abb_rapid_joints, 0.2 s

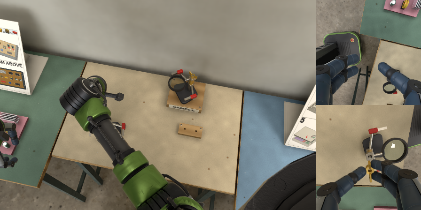R joints -32 8 85 -31 -65 -130, 524 -8 181, 2 -1 -100, -98 21 -2, 7, tips 0 -12 145, 12 12 147, -12 11 147. L joints 3 -22 131 9 -71 167, 376 220 275, -2 0 -100, 98 -17 -1, 32, tips 0 25 146, 12 -24 147, -12 -24 147. Torso joints 843. Base. Camera 126 -136 995, 43 -6 -90, -10 -99 2
T_ROB_R: MoveAbsJ [-31.8,8.3,85.3,-30.6,-64.9,-130.1], vmax, fine, tool0;
T_ROB_R: g_MoveTo 6.7;
T_ROB_R: Set_thumb [0.0,-12.2,145.4];
T_ROB_R: Set_index [11.5,11.8,147.1];
T_ROB_R: Set_middle [-11.5,11.3,147.4];
T_ROB_L: MoveAbsJ [2.8,-22.1,131.3,8.7,-70.9,167.3], vmax, fine, tool0;
T_ROB_L: g_MoveTo 31.8;
T_ROB_L: Set_thumb [0.0,25.0,145.5];
T_ROB_L: Set_index [11.5,-24.0,146.8];
T_ROB_L: Set_middle [-11.5,-23.8,146.7];
Set_torso [842.8];
Set_base [0.0,0.0,0.0];

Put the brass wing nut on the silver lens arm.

T_ROB_R: MoveAbsJ [-31.8,8.2,85.2,-30.4,-64.8,-130.0], vmax, fine, tool0;
T_ROB_R: g_MoveTo 0.0;
T_ROB_R: Set_thumb [0.0,-9.5,144.8];
T_ROB_R: Set_index [11.5,9.8,146.3];
T_ROB_R: Set_middle [-11.5,9.4,146.9];
T_ROB_L: g_MoveTo 31.9;
T_ROB_L: Set_thumb [0.0,25.5,145.5];
T_ROB_L: Set_index [11.5,-24.1,146.8];
Set_base [0.0,0.1,0.0];
